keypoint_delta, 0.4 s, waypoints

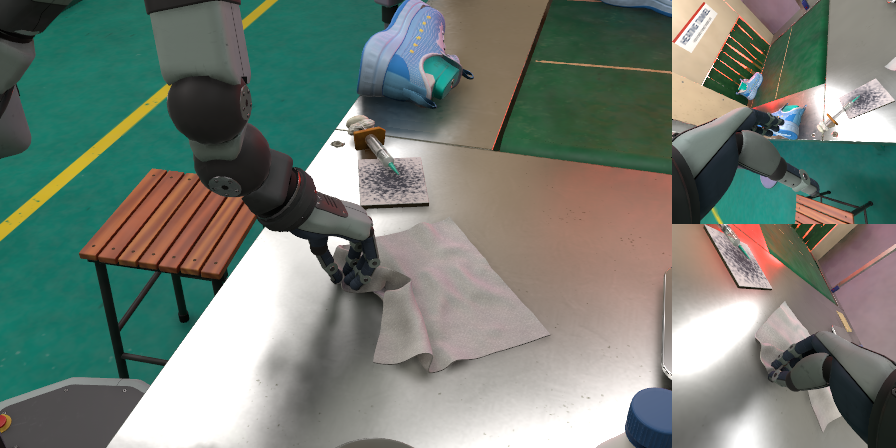R -17 529 650, 3 100 2, 95 -3 30, 0, tips 12 33 105, 18 47 106, 3 44 106, -10 46 102. L -108 307 941, 0 100 0, -90 0 -43, 81, tips 13 10 103, 18 -89 104, 3 -89 105, -11 -90 102. Camera 543, -3 58 81, 100 5 0

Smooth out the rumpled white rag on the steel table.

R500502500504500501495500499t500506499i500492499m500495499r500491499 L500500500501500500501500500
